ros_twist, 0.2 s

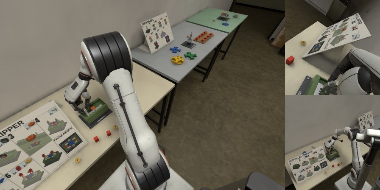R 568 -26 108, -2 1 -100, 8 100 1, 1, tips 21 50 176, 24 81 178, 9 64 89, -15 61 79, -31 60 72. Base. Camera -6 97 756, 45 -50 -74, -74 -67 0

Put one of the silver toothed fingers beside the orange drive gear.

twist: {linear: {x: -0.001, y: 0.000, z: -0.002}, angular: {x: 0.00, y: 0.00, z: 0.00}}
gripper: {position: 0.004}
thumb: {thumb_x: 0.000, thumb_y: -0.023, thumb_z: 0.002}
index: {index_x: -0.002, index_y: 0.019, index_z: 0.001}
middle: {middle_x: 0.000, middle_y: -0.002, middle_z: 0.005}
ring: {ring_x: 0.000, ring_y: 0.000, ring_z: 0.000}
little: {little_x: -0.002, little_y: -0.002, little_z: 0.005}
cmd_vel: {linear: {x: 0.000, y: 0.000}, angular: {z: 0.00}}
